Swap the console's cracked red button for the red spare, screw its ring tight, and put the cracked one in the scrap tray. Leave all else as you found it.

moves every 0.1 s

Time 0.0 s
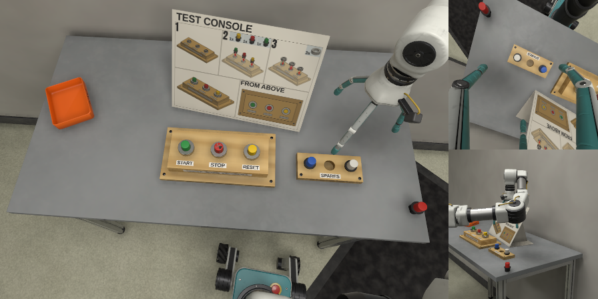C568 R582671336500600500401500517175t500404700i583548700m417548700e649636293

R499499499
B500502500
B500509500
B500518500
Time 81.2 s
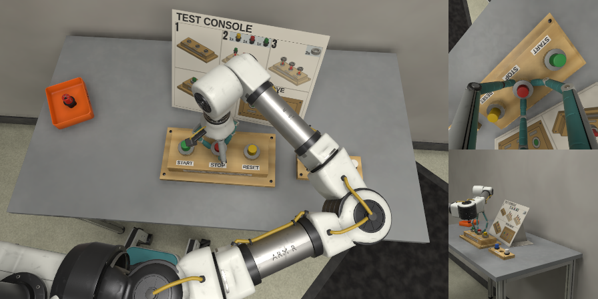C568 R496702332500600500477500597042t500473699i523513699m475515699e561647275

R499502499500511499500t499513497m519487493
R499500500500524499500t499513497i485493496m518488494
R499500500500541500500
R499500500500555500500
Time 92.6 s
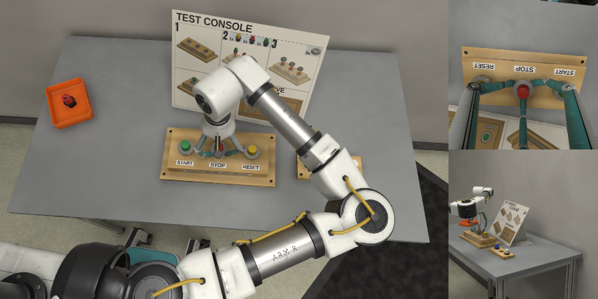C568 R496703332500600500413500549040t500474698i523513698m477513699e561645274

hold
hold
R499497500500499500500t500524493i467483487m533480486
R499497500500497500500t500508498i488494497m512493497
R499498500500495500500t500499500i501500500m499500500
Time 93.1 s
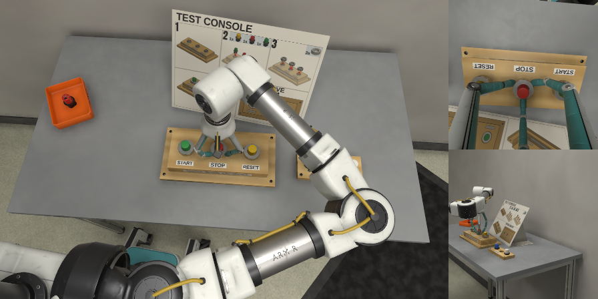C568 R496703332499600500413500549041t500473698i523514699m476513699e561645274

R498498499500491499500t500499500i501501500m499501500
R499498499500479499500t500499500i501501500m499501500
R498498499500465499500t500499500i501501500m499501500
R499499499500450500500t500495500i505502500m495503500
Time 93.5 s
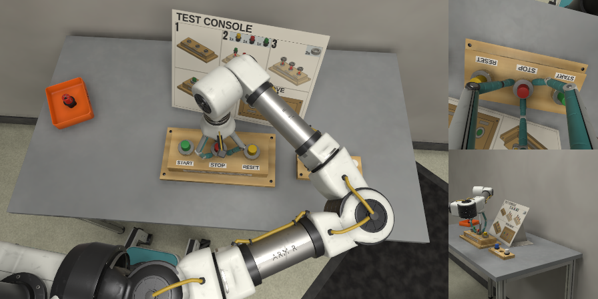C568 R496703332500600500405500532047t500471698i525515699m474515699e561645274

R499499499500438500500t500493500i506503500m495503500
R499499499500432500500t500495501e502500496
R499499499500429500500i502501500
R499499499500428500500
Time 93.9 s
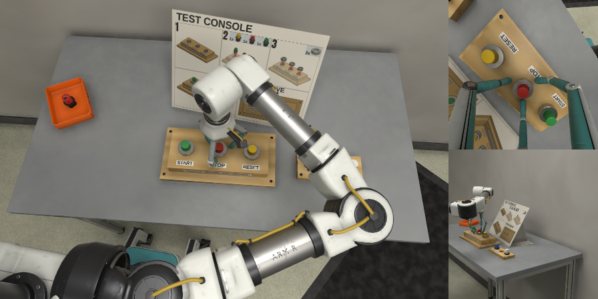C568 R496703332500600500406500466059t500464699i531518699m469517699e561645274

R499499499500427500500
R499498499500427500500
R499498500500426500500e502500496
R499499500500426500500
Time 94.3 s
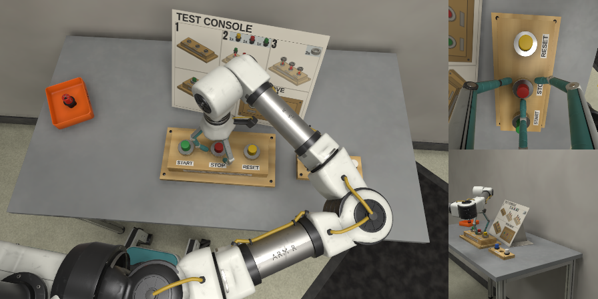C568 R496703332500600499458500409059t500464699i531518699m469517699e561646274

R499499500500427500500
R498499499500427500500
R498499499500427500500
R498499499501427500500
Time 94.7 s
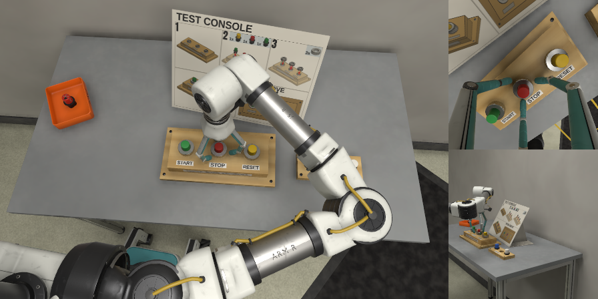C568 R496703332500600499534499406059t500464699i531518699m469517699e561646275

R499498499501427500500e502500495
R499499499500427500500
R499499499500427500500
R499499499500427500500
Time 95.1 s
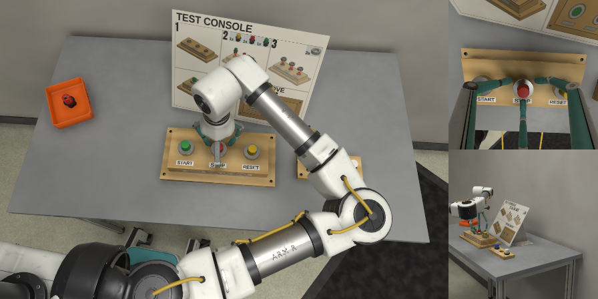C568 R496703332500600500590500457059t500464699i531518699m469517699e561647275

R499498499500427500500e501500497
R499498499500427500500
R499499500500426500500
R499499500500426500500
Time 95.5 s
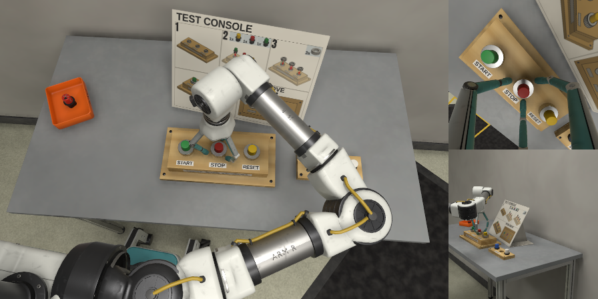C568 R496703332500600500594500534059t500464699i531518699m469517699e561647274

R499499499500427500500
R499499499500427500500e501499496
R498499499500427500500
R499498499500427500500
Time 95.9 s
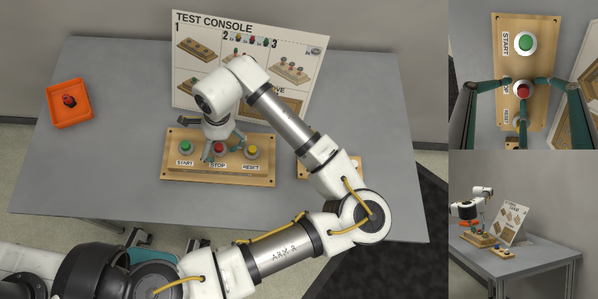C568 R496703332500600500543500590059t500464699i531518699m469517699e561647274

R499499499500428500500
R499499499500433500500
R499499500500441500500
R498498500500459500500
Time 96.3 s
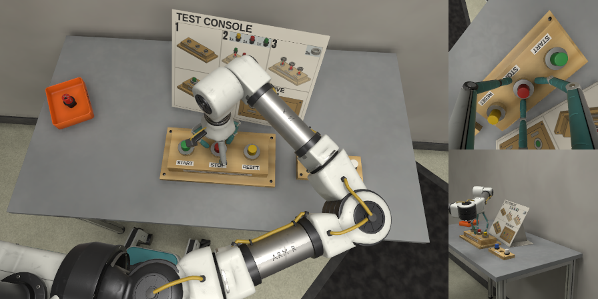C568 R496703332500600500472500596059t500464699i531518699m469517699e561648274

hold
hold
R499499499
hold
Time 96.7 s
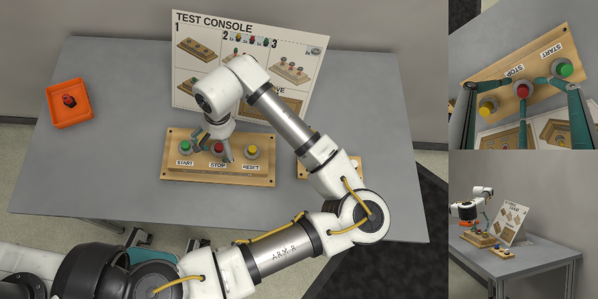C568 R496703332499600500453500588059t500464699i531518699m469517699e561648275

hold
R499499499500501499500t500503500i498499500m502499500
R499499499500503499500t500508500i493496500m507496500
R498499499500505500500t500511500i490494500m510495500
R499499499500509500500t500508498i490494498m511494498
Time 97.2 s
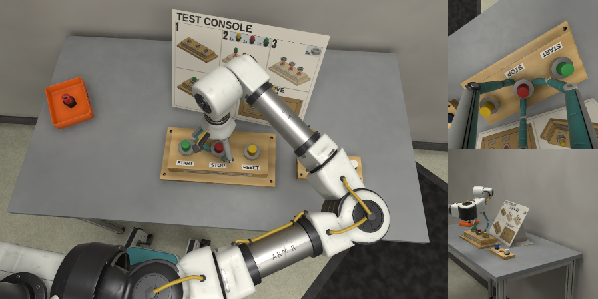C568 R496703332500600500455500589045t500472700i525515699m475514699e561648275

R499499499500521500500t500519494i476486492m524486492
R499499499500535500500t500531488i462478483m539477482e502498496
R498498499500551500500t500534487i457476480m541475480
R498498499500562500500t500533488
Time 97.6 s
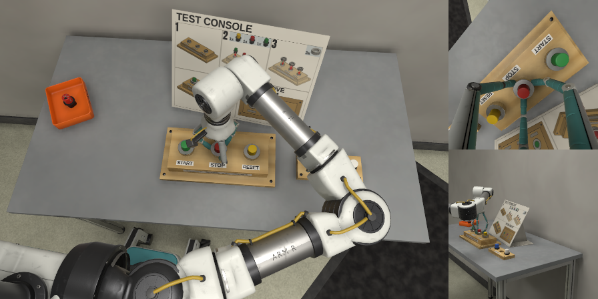C568 R496703332500600500484500599040t500475698i523513699m478514699e561648274

R498498500500569500500m540474480
R498498500500572500500e500497498
R499498500500573500500
R499498500500573499500
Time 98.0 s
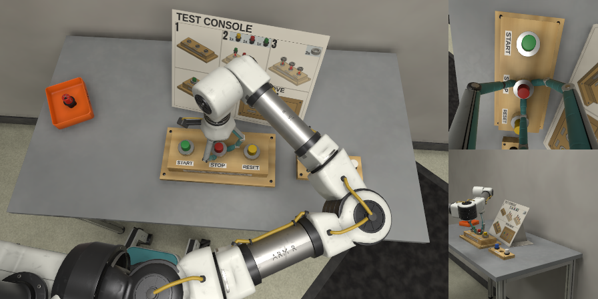C568 R496703332500600500555500583039t500475698i523513699m477513699e561647274

R499498499500573500500
R499498499500573500500
R499498499500574500500
R499498499500574500500e500498498
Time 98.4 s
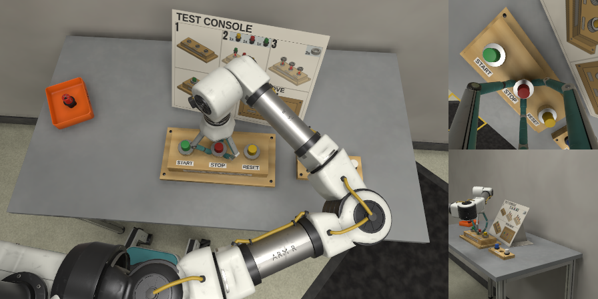C568 R496703332500600500598500520039t500475698i523513699m478513699e561647274

R499498499500574500500
R499498499500573500500
R499498499500573500500
R499498499500573500500e501498497
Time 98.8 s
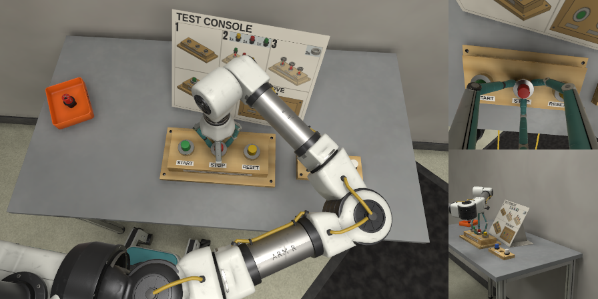C568 R496703332500600500583500445039t500475698i523513699m478513699e561647274

R499498499500574500500
R499498499500574500500
R499498499500574500500
R499498499500573500500
